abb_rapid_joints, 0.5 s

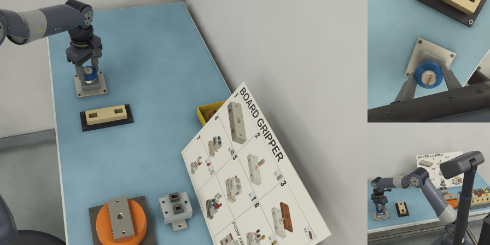R joints -18 50 60 0 70 -83, 601 177 59, 0 0 -100, -98 -20 0, 53. Torso joints 466. Camera 139 -646 892, 50 42 -76, 70 -71 7
MoveAbsJ [-18.1,50.4,59.5,-0.1,69.7,-83.2], vmax, fine, tool0;
g_MoveTo 52.8;
Set_torso [465.9];

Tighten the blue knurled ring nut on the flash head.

MoveAbsJ [-18.1,50.3,59.7,-0.1,69.6,-25.2], vmax, fine, tool0;
g_MoveTo 43.3;
